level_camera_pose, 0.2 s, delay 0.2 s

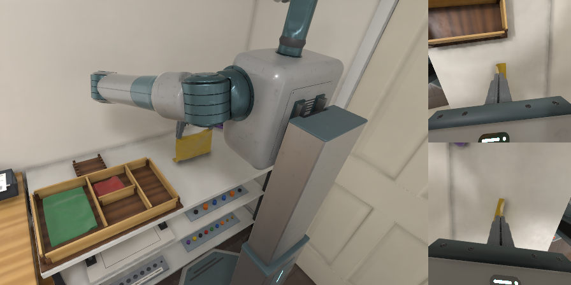R 62 661 1134, -10 99 13, 59 16 -79, 2. L -101 663 1012, -10 99 13, -59 -17 79, 1. Base. Camera 855, 7 56 83, 99 -12 0
R515665533490599513559516421002 L475666503490599513441483579001 B500500500

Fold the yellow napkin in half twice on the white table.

R522674525484596521558527423000 L481675494484596521442473577001
